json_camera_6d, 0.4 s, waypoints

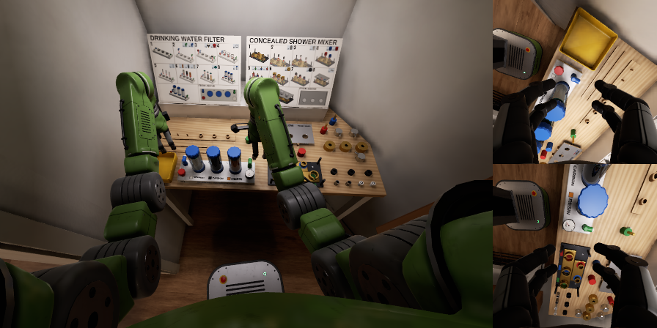R 41 -60 759, 0 51 86, -17 -85 50, 58, tips 18 -37 147, 18 37 146, -18 37 147, -18 -38 147. L -310 -87 787, 0 51 86, -44 -77 46, 58, tips 19 37 147, 18 -37 146, -18 -37 147, -18 36 146. Base. Camera 850, 0 -51 -86
{"right": {"position": [0.041, -0.060, 0.759], "rotation": [-0.986, 0.144, -0.082, -0.166, -0.850, 0.500], "gripper": 0.058, "thumb": [0.018, -0.037, 0.147], "index": [0.018, 0.037, 0.146], "middle": [-0.018, 0.037, 0.147], "ring": [-0.018, -0.038, 0.147]}, "left": {"position": [-0.310, -0.087, 0.787], "rotation": [-0.897, 0.381, -0.222, -0.441, -0.771, 0.458], "gripper": 0.058, "thumb": [0.019, 0.037, 0.147], "index": [0.018, -0.037, 0.146], "middle": [-0.018, -0.037, 0.147], "ring": [-0.018, 0.036, 0.146]}, "base": [0.000, 0.000, 0.000]}

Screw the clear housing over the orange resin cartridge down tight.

{"done": true}
